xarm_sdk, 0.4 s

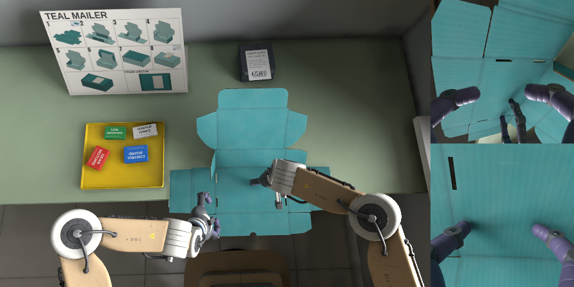R 462 -87 838, 9 1 -100, 0 100 1, 72, tips 0 -45 146, 0 44 147. L 378 96 890, 40 -30 -87, 90 29 31, 47, tips 0 32 130, 0 -31 130. Base. Camera 264 91 1930, 30 -1 -96, -4 -100 0
right.set_servo_cartesian([462.5, -86.8, 838.4, 179.5, 4.9, 179.9])
right.set_gripper_position(485)
right.move_thumb(0.0, -44.7, 146.1)
right.move_index(0.0, 43.8, 146.5)
left.set_servo_cartesian([377.7, 95.5, 889.6, 160.2, 23.1, 100.0])
left.set_gripper_position(313)
left.move_thumb(0.0, 31.9, 130.4)
left.move_index(0.0, -31.3, 130.1)
base.move(0.0, 0.0, 0.0)

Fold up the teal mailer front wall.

right.set_servo_cartesian([460.1, -88.7, 829.9, 180.6, 4.6, 179.9])
right.set_gripper_position(505)
right.move_thumb(0.0, -44.9, 146.3)
right.move_index(0.0, 46.8, 147.7)
left.set_servo_cartesian([323.3, 64.9, 858.8, 152.7, 18.5, 85.9])
left.set_gripper_position(314)
left.move_thumb(0.0, 31.4, 130.2)
left.move_index(0.0, -31.5, 130.2)
base.move(-0.1, 0.2, 0.0)
